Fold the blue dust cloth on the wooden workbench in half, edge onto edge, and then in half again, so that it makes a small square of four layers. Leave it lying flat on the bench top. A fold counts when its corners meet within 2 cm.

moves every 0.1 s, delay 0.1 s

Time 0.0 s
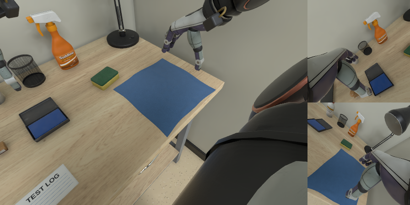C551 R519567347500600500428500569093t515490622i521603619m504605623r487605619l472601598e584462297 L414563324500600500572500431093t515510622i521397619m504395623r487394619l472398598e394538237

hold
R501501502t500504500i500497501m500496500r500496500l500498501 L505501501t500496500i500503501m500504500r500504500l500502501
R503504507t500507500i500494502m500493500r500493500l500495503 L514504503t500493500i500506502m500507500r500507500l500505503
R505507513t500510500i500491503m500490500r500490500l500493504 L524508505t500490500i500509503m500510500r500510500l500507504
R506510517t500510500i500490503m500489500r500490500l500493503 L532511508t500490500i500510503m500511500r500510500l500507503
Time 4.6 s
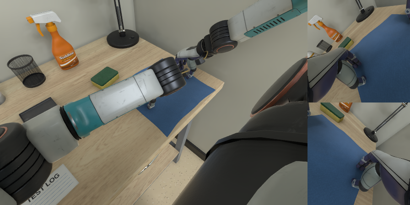C551 R531610380500600501430500572036t515522622i521573623m504573623r488573620l472575607e592505327 L492611341500600500570500428035t515477622i521427623m504427622r488427620l472425607e445561270

Rt500501500
Rt500502500i500501500r500498500l500498500 Li500501500
Rt501506499i500498500m500498500r500495500l500495501
Rt501508499i500497500 Lm500501501
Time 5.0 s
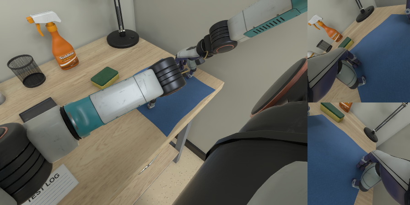C551 R531610380500600500430500572034t515523622i521573623m504573623r488571620l472573608e592505327 L492611341500600500570500428035t515477622i521427623m504427622r488428620l473427607e445561270

hold
Rt500503500m500498500r500498500l501498500
Rr500497500l501497500 Li500501500r500501500l499501501
Rt500505499i500497500m500497500 Lt500497500i500504500m500504500r500505500l499508501
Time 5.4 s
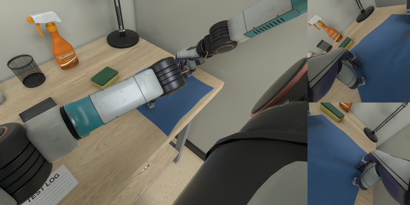C551 R531611380500600501430499571026t516529621i521570623m504570623r488567620l473569608e593505327 L492610341500600500570500429035t515478622i521428623m504428623r488428620l473427608e445561270

Rt501510497i500494499m500495499 Lt500495500i500505500m500506500r500506500l500507500
Rt501511497i499493499r500499500l500499500 Li500506500r500506500l500502500
Rt500508498i499494499m500496500r500498500l500498500 Lt500496500i500506500m500505500r500506500l500499500
Rt500505499m500497500r500497500l500497500 Lt500496500i500506499m500505500r500506500l500502500
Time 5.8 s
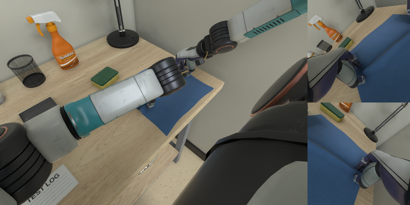C551 R531611380500600501430499571009t516540618i520563622m504565622r488565620l473567608e593505327 L492610341500600500570500428024t515474622i521435623m504434623r488435620l472432608e445561270

R501502499t499491504i501505501m500502501l500505500 Lt500496500i500506499m500505500r500506500l500501500
Rt499493504i501502501m500500501r500495500l500502500 Lt500495500m500505500r500506500
R500503500t499497503m500498501r500494500 Lt500495500m500505500r500506500l500503500
Ri500498500r500494500l500501500 Lt500495500m500505500r500506500l500507500
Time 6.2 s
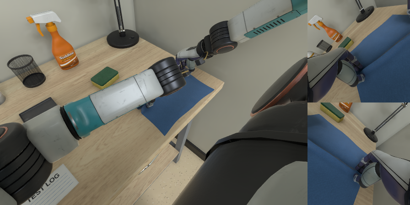C551 R530611380500600501430499571012t516537621i521564623m504564622r488559620l473568608e593505327 L492611341500600500570500428014t515469622i521440622m504440623r488443620l472434608e445561271

R501504499t499502501i500497500m500497501r500494500l500501500 Lt500495500m500505500r500506500l500508500
R501504500m500496501r500494500 Lt500495500m500505500r500506500l501508499
R501503500t500502500i500497499m500496500r500494500l500501500 Lt500495500m500505500r500505500l501507499
Rt500503500i500497499m500495500r500494499 Lt500495500m500505500
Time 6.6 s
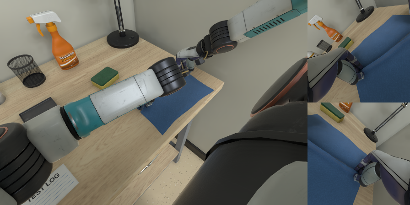C551 R531610380500600501430499571007t515538622i521561622m504559623r488552620l473570608e593505327 L492611341500600500570500428005t515463622i521440622m504447623r488451620l473444607e445561271

Rm500495500 Lt500495500m500505500
R500502500t499503500i500501500m500495500 Lt500495500i500496501m500505500l500504499
Rt499503501m500495500r500499500l500505500 L499502500t500494500
R500503500t500503500i500502501m500495500 L499502500t500495499
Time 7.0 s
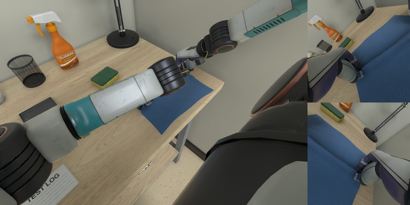C551 R531610380500600501430499571001t515541622i521560622m504553623r488548619l472571608e593505327 L492610341500600500570500428003t515461623i521437623m504450624r488452620l473449606e445561271

Rt500504500m500495500 Lt501491496i500503499m500504498r500499500l500499500
Rt500505499i500499500m500494499 Lt502485494i500507499m501506497
R501503500t500501499i500497499m500498499 L499502500t502482492i500509498m501507497l500499500
Lm501507497
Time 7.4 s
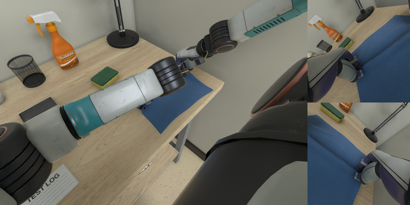C551 R530610380500600501430499571000t515541623i521560622m504551624r488548619l472575608e593505327 L492610341500600500570500428000t517457622i521442622m504451624r488451620l473449606e445561271

R501503500 Lr500501500l500501500
R501502500i500501500 Lt499484494i499505499
Rt500500499i500502501
Lt499484493l500501500
R501503500
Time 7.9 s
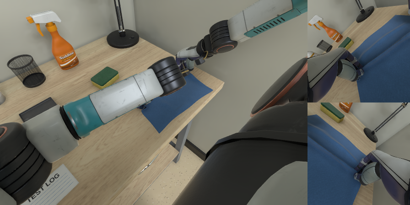C551 R530610380500600501430499571001t515540622i521560622m504551623r488548619l472575608e593505327 L492610341500600500570500428000t518456622i521442622m504451624r488452620l473450606e445561270

Rt500499500i500498499
Ri500495499
Ri500499500
hold
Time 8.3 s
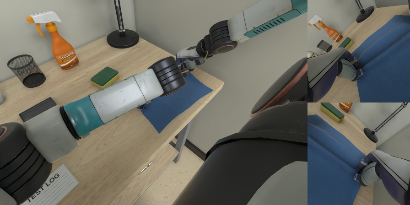C551 R530610380500600501430499571000t515539622i521558622m504551623r488548619l472575608e593505327 L492610341500600500570500428000t518456622i521442622m504451624r488452620l472450606e445561270

Rt500499501i500499500
R501503500i500496499
Ri500495499
Ri500496499
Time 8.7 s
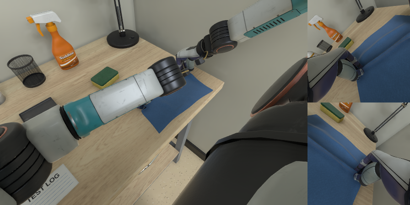C551 R530610380500600501430499571000t515539622i521555621m504551623r488548619l472575608e593505327 L492610341500600500570500428000t518456622i521442622m504451624r488452620l472450606e445561271

Ri500496499
Ri500495499 L500503500
hold
Rt499500500i500498499 L499502500
R501502500t500506498i499496499m500497499
Rt501512495i499493498m500496498
R501503500t502516494i499491497m501495498
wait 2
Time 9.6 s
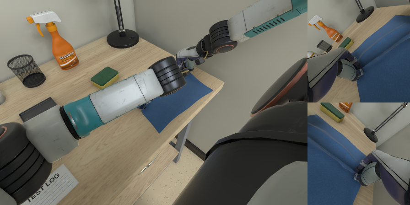C551 R530610380500600501430499571000t516540622i522553621m504550623r488548619l472575608e593505327 L492610341500600500570500428000t518456622i521442622m504451624r488452620l472450606e445561271

Rm500495498
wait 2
R501502500 L500501500
R501498500t501514495i499492497 L500497500t499486494m500506497
R501492499t501512495 L500492500t499488495i500504499
R500483499i499493497 L500483500
R499476499499499500500 L500476499t499489495i500504499
